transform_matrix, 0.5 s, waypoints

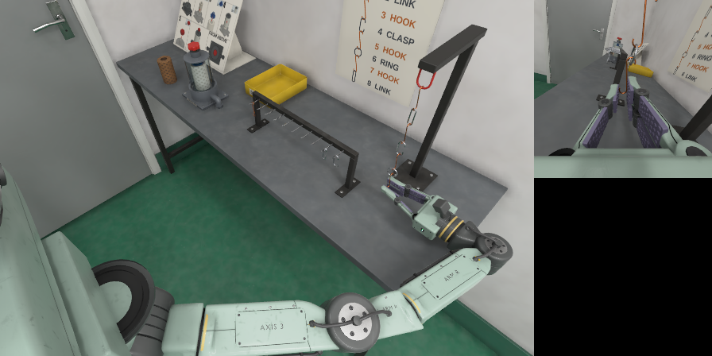R 860 -52 94, -1 100 0, 96 1 28, 12. Base. Camera 316 -281 738, 38 54 -75, 78 -62 -5
matrix: -0.280 0.960 -0.013 0.860 -0.004 0.013 1.000 -0.052 0.960 0.280 0.000 0.094; gripper: 0.012
base: 0.000 0.000 0.000

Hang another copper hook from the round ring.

matrix: -0.279 0.960 -0.013 0.861 -0.003 0.012 1.000 -0.052 0.960 0.279 0.000 0.089; gripper: 0.009
